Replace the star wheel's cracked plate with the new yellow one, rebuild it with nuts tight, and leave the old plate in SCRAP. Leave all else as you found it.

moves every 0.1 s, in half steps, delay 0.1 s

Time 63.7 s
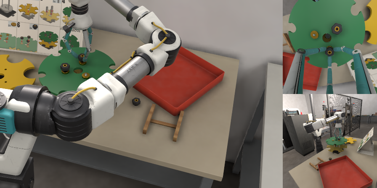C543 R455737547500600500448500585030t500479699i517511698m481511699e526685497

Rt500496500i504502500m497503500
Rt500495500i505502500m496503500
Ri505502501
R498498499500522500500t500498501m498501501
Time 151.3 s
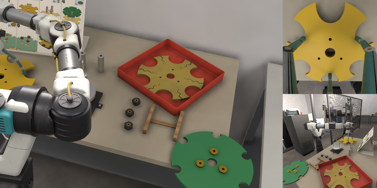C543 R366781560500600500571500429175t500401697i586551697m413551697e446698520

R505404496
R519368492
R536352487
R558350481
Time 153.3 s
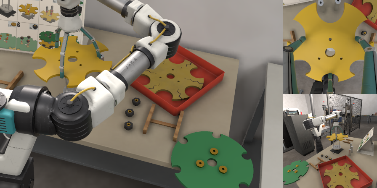C543 R449735537500600500571501430175t500402697i586551697m414551697e526677495

hold
hold
hold
hold
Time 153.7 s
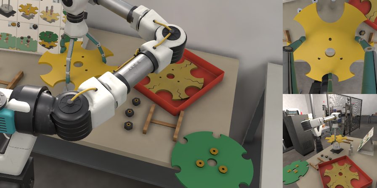C543 R453739535500600500571500430175t500401697i586551697m414551697e529679493

hold
hold
hold
R496494500
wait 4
R497496498500502500500
R495498497
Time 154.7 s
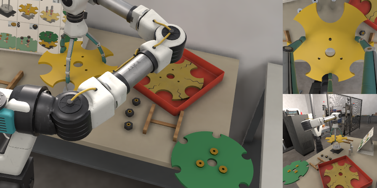C543 R453739536500600500571500429175t500401697i586551697m414551697e529678493

R495502497
R495506497500502500500
R497508498
R497510498
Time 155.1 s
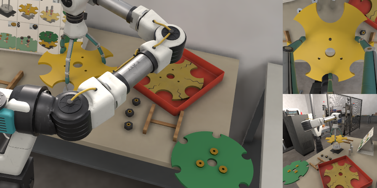C543 R452740536500600500570500429175t500401697i586551697m414551697e529679493

R497510498
R497510498
R497508498
hold
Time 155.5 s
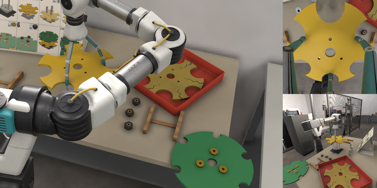C543 R452742536500600499570500428175t500401697i586551697m414551697e529680494

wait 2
Ri434458505m565460506
hold
R499496497e505512499
R499510497e505514499
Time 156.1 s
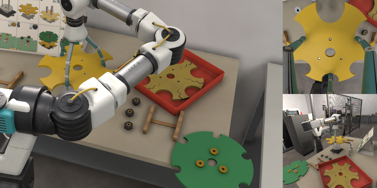C543 R452743536500600499570500428175t500401697i586551697m414551697e529681494

R498526499e504522500
R498552499e509528496
R498580499
R499606497502500501500t500552508i433460507m567459507
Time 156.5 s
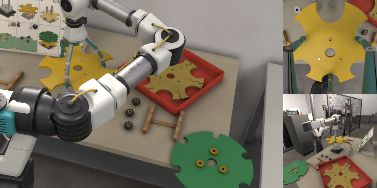C543 R452747536501600499570498428175t500401697i587551697m414552697e529684495

R498594499
R496584495
R498578496
R498564499
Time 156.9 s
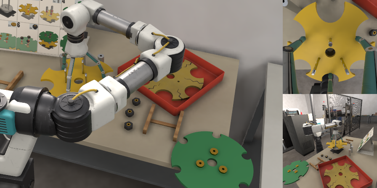C543 R452762536500600500570499428175t500402697i587551697m414552697e530690494

R498542499
R498522496
R497512498t500539508i450470509m551470509
Rt500513504i483490506m517490506
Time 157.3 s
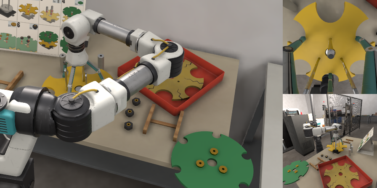C543 R452771536500600500570500428175t500402697i587551697m414552697e530695494

R497502498500502500500t500499500i501500500m499500500
Rt500499500i501501499m499500499
Rt500499500i501501499m499500499
Rt500499501i501500499m499500499
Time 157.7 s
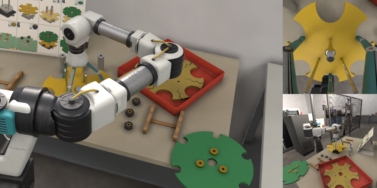C543 R452772536500600500569500428175t500399696i589553695m412553696e530696494

Rt500495498i504502497m495502497
Rt500491495i507503494m492503494
Rt500495496i506503496m495502496
R499494497t500499499i502500499m499499499
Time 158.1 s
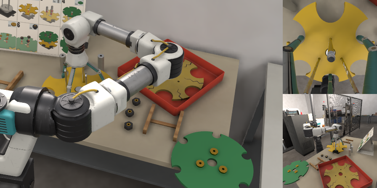C543 R452772536500600500569500428175t500393694i593554692m407555693e530696494

R499480497t500502501i498499502m502498502
R498460499t500502501i496498503m503498503
R498430499
R498402499m501499501
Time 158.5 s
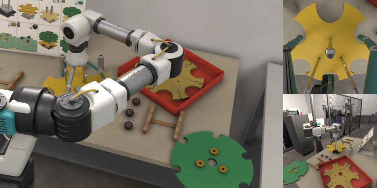C543 R452769536500600500569500428175t500393694i593554693m407554693e530693494

R497382498i499499501e499442497
R497372498
R497374498
R498382499t500503502i498499502m502499502
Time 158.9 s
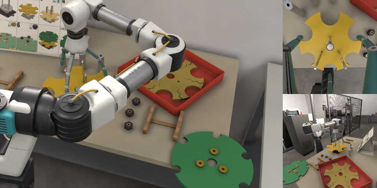C543 R452753536500600500569500428175t500393694i592553694m408553694e530686494

R501400505t500508505i493496505m507496505
R505420515t500512505i489494505m511494505
R509442531t500513504i488493504m511493504
R514460543t500511502i491494502m509495502
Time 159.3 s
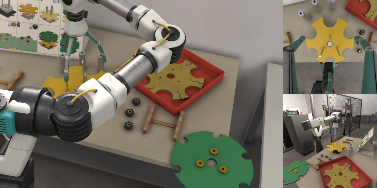C543 R453735537500600500569500428175t500404699i583548699m417548698e528678494

R518474552t500511500i491495500m508495500
R520484556t500511500i490494500m511494500
R521490559t500511500i490495500m510494500
R521496559t500511500i490494500m511494500
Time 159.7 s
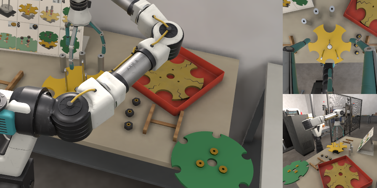C543 R456731545500600499569500428153t500418700i572541700m428542699e527677495

R521500559t500511500i490494500m511494500
R521502559t500511500i490494500m511494500
R521502559503498499500t500511500i490494500m511494500
R520504561t500511500i490494500m511494500
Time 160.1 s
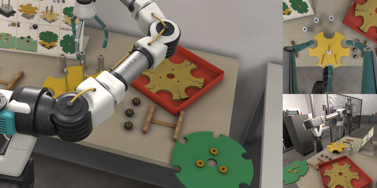C543 R460731556500600499569499428119t500434700i557533700m444533699e523677498

R520508561t500511500i490494500m511494500
R521510559t500511500i490494500m511494500
R521514559t500511500i490494500m510494500
R519516558t500512500i489494500m510494500
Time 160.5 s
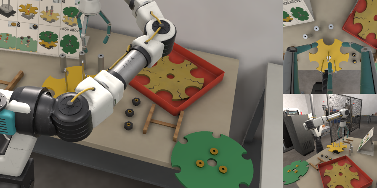C543 R463733565500600500570500428092t500447700i546526700m456526699e521678500

R520520556t500512500i489494500m510494500
R519524553t500512500i489494500m510494500
R519530551t500512500i490494500m510494500
R518536548t500505499i494497499m506496499
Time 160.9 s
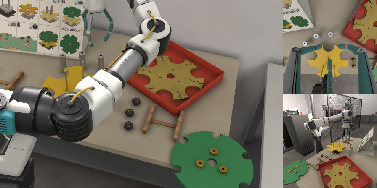C543 R466736574500600500570500428061t500463700i532519700m469518699e518679503

R514542543t500519495i477487493m523487493
R511546539t500502500i498499500m501499500
R511552532t500512498i487493497m512493497
R510554527t500492503i510506504m490506504
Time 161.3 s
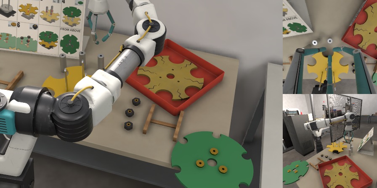C543 R469743582500600500570500428024t500479697i515509696m486508696e514682506

R507558520t500494501i507504502m493504502
R503560514
R500558507t500498500
R499550502
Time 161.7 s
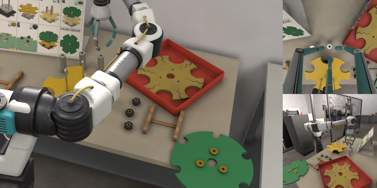C543 R471752586500600500570500428043t500472699i524514699m476514699e513687507

R499534502
R498518499
hold
hold
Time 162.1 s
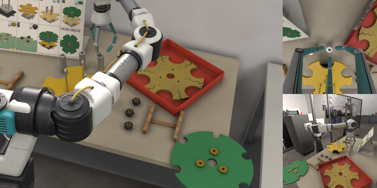C543 R471759587500600500570500428044t500471699i524514699m476514699e513690507

hold
hold
R495510497500538500500e496502502
R494528494500570500500e499510502
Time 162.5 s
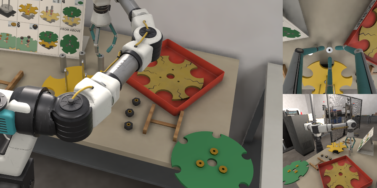C543 R471760587500600500569500428044t500471699i524514699m476514699e513690507

R494550494500568500500
R496566495t500502500i498499500m502499500
R498564499t500508500i493496500m507496500
R497550498t500512500i490494500m510494500
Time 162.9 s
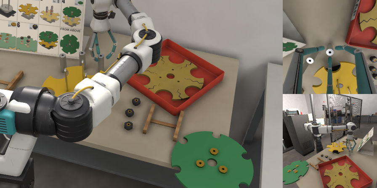C543 R471768586500600500543500410041t500473699i523514699m477513699e513693507

R497528498t500502499i497498499m503498499
Rt500507498i491494497m509495497
R499504497500498500500t500511497i486491495m514492495
Rt500514496i483490494m517490494
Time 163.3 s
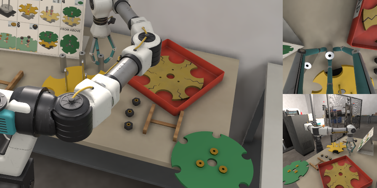C543 R470773586500600500542500409023t500482698i515509698m485509698e513696507

hold
Ri484491494m516490494
Ri484490494
hold
R497488498
R497472498
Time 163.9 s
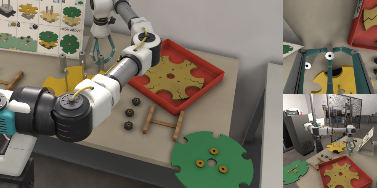C543 R471773586500600500543500410021t500483698i514509698m485509698e513696507

R496440495500498500500
R496400491500494500500
R494368478500490500500
R492352463500486500500
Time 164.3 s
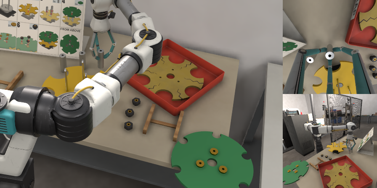C543 R470763585500600500544500410021t500483698i514509698m485509698e513693507

R489350440500484500500
R484354418500482500500
R482366398498482499500
R479382380498482499500
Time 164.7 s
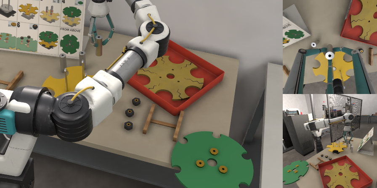C543 R469740576500600501552501415021t500483698i514509698m485509698e518682503

R476400365498482499500
R475418355498482499500e557454441
R473432346498482499500e555452435
R472446341497482501500e550458437
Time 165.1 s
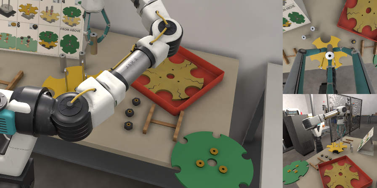C543 R465723552500600501562501421021t500483698i514509698m485509698e528672493

R474468349497482501500
R478494370497482501500
R482516405497486501500
R487534441
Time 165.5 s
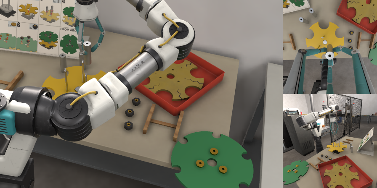C543 R462720532500600502568501427021t500483698i514509698m485509698e533669486

R491534469
R496524488497498501500
hold
hold
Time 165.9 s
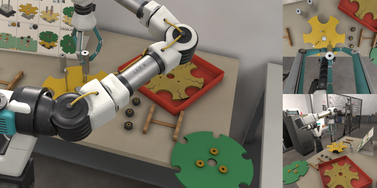C543 R461725527500600500570500429021t500483698i514509698m485509698e536672484

hold
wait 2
R497500498
R497504498
R497508498
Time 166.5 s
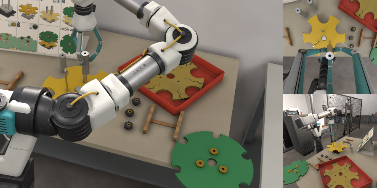C543 R461725527500600500570500429021t500483698i514509698m485509698e536672484

R498510499
R498510499i485489494
R497512498
R497512498
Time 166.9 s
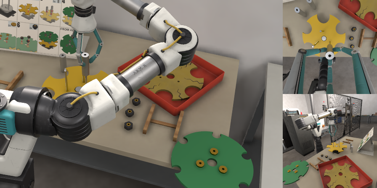C543 R461727527500600500570500429021t500483698i514509698m485509698e536673484

R498510496
hold
hold
hold
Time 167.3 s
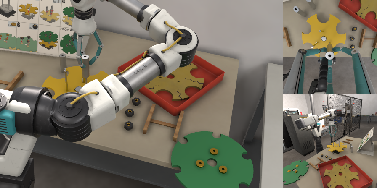C543 R461729527500600500570500429021t500483698i515508698m486509698e536674484

R497498498
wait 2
R497516498
R498538499
R498566499
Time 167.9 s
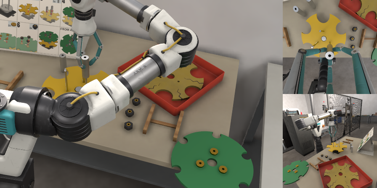C543 R461731527500600500570500429021t500482698i515508698m486509698e536674484

R498584499e513536494
R497596498e513540494
R497596498e509540496
R497582498
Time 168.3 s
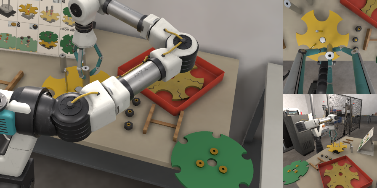C543 R461745527500600500570500429021t500483698i515508698m486509698e538680484

R497564498
R497540498
R497522498t500509497i488492495m511492496
Rt500503499i496497499m504497499
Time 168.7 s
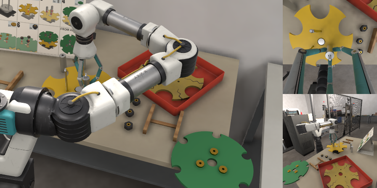C543 R461755527500600500570500429021t500483698i515508698m486509698e538685484

Rt500499500i501500500m499500500
Rt500499500i501501500m499501500
Rt500498500i501501500m499501500
Rt500498500i502501500m498501500
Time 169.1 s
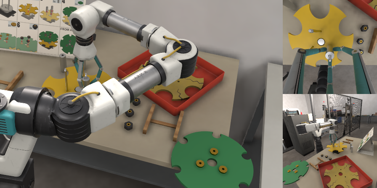C543 R461756527500600500570500429025t500481698i517510699m484510698e538685484

Rt500494500i506503500m495503500
Rt500493501i507504501m493503501
Rm494503501
Rt500497501
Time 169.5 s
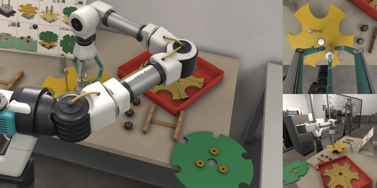C543 R461756527500600500570500429039t500474699i523513699m478513699e538685484

R498484499
R498464499
R498430499m499500500
R497400498
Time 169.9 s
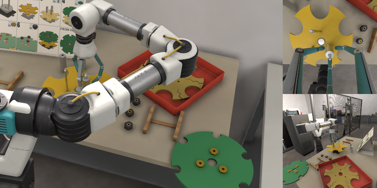C543 R461753527500600500570500429043t500472699i524514699m476514699e538685484

R494388506
R493392519e484450507
R488414556
R480440595
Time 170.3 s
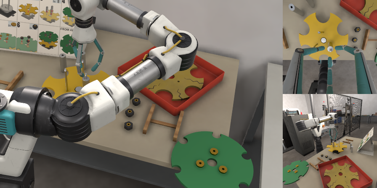C543 R461736529500600500570500429043t500472699i524514699m476514699e537678485

R474472633
R469496656
R468516667
R467532669
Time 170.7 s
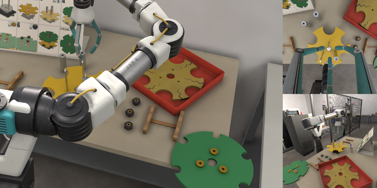C543 R457732550499600499570500429043t500472699i524514699m475514699e527674494

R469550665
R470566659
R473588638
R479608613
